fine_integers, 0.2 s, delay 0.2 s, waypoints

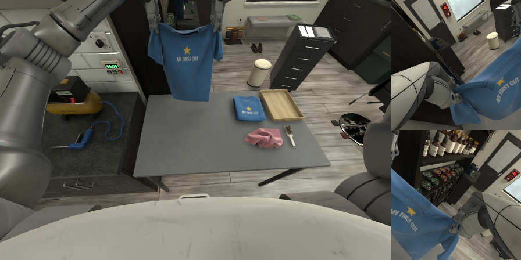R 808 -124 437, -2 7 -100, 99 17 -1, 0, tips 17 42 136, 24 56 136, 6 55 137, -12 52 132. L 808 127 438, -2 -6 -100, -98 18 1, 0, tips 17 -44 135, 24 -56 136, 8 -55 136, -11 -52 132. Base. Camera 128 -4 680, 54 -3 -84, -5 -100 0
80839,-12367,43692,-19835,-23555,-613,0,1703,4221,13559,2381,5589,13617,615,5488,13700,-1153,5168,13175,80783,12684,43777,19768,-23666,559,0,1730,-4353,13499,2413,-5611,13626,765,-5467,13620,-1107,-5175,13157,0,0,0

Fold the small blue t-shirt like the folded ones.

81756,-12277,38820,-19847,-23593,-696,0,1999,6988,12445,2133,4040,13009,558,4403,13113,-1154,5163,13176,81710,12734,38893,19772,-23722,663,0,2029,-6944,12492,2178,-3974,12980,559,-4674,13248,-1108,-5248,13155,-49,94,-5
